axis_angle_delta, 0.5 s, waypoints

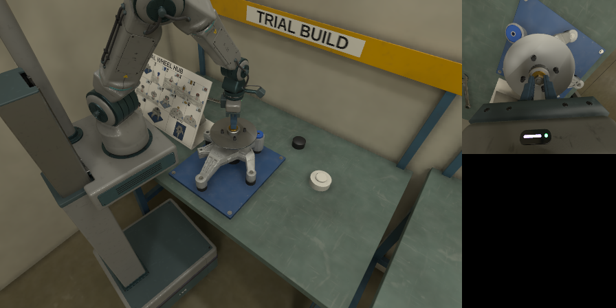R 391 -168 207, 0 0 -100, -74 -68 0, 18. Base. Camera -145 -734 882, 46 50 -73, 74 -67 1

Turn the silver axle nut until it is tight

position: -0.1 0.0 -0.1; rotation: 0.00 0.00 -1.00 68.5; gripper: 0.0
